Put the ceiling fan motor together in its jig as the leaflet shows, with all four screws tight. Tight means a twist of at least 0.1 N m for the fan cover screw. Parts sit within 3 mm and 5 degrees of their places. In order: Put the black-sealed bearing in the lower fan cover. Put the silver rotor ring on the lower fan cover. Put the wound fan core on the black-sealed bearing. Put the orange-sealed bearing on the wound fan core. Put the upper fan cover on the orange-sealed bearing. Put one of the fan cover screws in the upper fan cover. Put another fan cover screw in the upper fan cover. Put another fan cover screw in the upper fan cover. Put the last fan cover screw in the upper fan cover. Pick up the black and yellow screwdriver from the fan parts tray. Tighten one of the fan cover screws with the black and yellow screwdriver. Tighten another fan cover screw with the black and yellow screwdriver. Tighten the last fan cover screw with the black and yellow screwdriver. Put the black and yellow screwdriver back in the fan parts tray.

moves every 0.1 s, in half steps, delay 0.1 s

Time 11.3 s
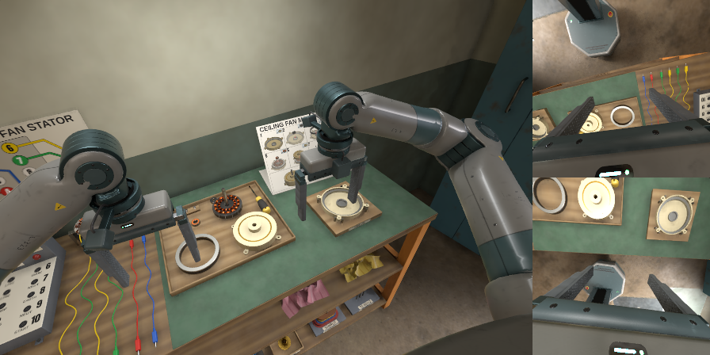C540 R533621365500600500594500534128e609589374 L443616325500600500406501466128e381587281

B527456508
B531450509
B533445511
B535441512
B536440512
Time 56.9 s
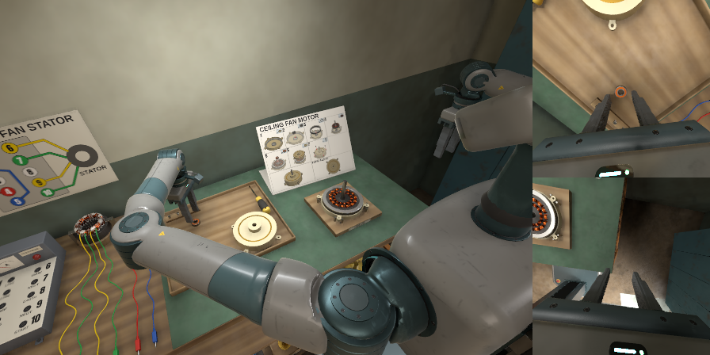C540 R651643443500600500590500543052e723600404 L417684422500600500483500401048e429609337

L500514497
L501528499
L501546499
L500550500
L499544499
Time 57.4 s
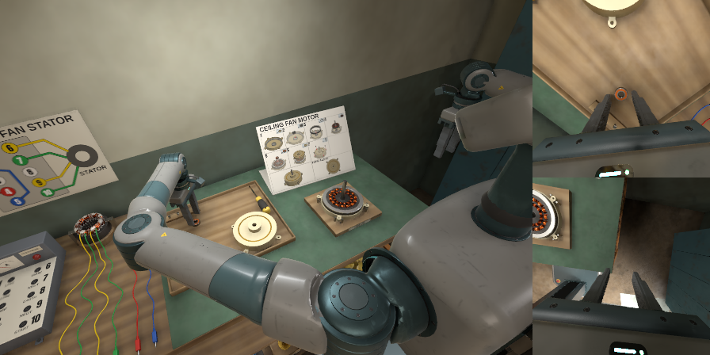C540 R651643443500600500590500543052e723600404 L418689422500600500483500401048e429611338

L500530497
L500514497500500500500
hold
hold
hold
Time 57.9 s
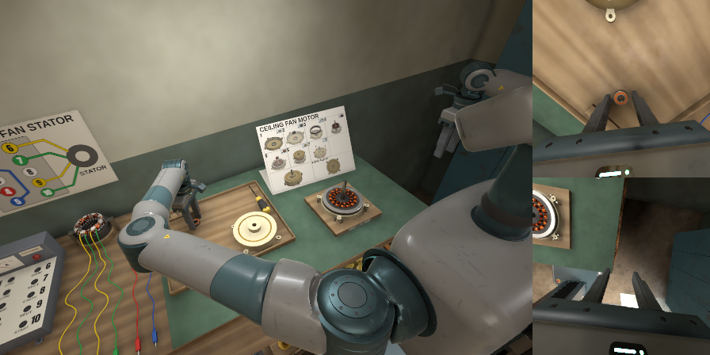C540 R651643443500600500590500543052e723600404 L417694422500600500483500401048e430614338

L501498499500500500482
hold
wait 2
L500490497
L500478497500500500495
L507460499
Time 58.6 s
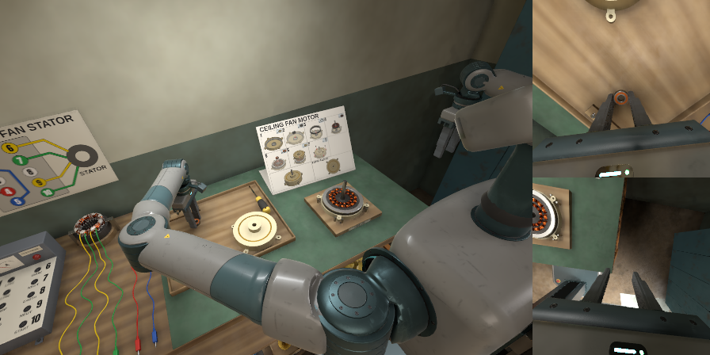C540 R651643443500600500590500543052e723600404 L418694422500600500483500401034e430614339

L523442501
L551434502
L585440503
L610452504
L623464506
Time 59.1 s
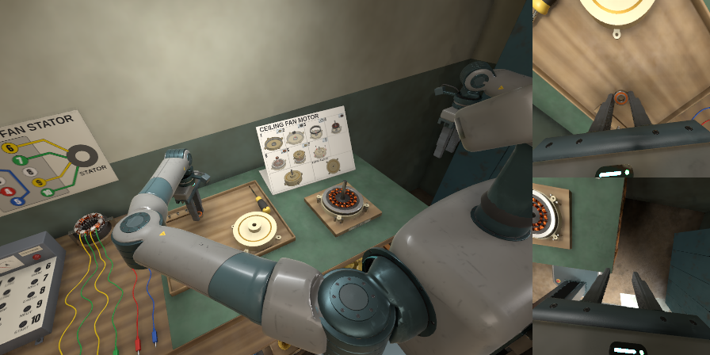C540 R651643443500600500590500543052e723600404 L425683423500600500483500401034e429609338

L626470506
L629472506e516484532
L629474506e520484539
L627472505e523484542
L627472505e527488546
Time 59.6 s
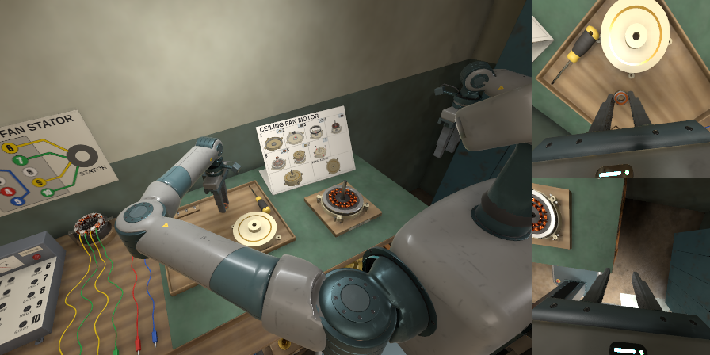C540 R651643443500600500590500543052e723600404 L452677425499600500483500401034e431605342

L627472505e531488551
L629472506e536488556
L629472506e539486557
Re498500504 L627472507
L626472506
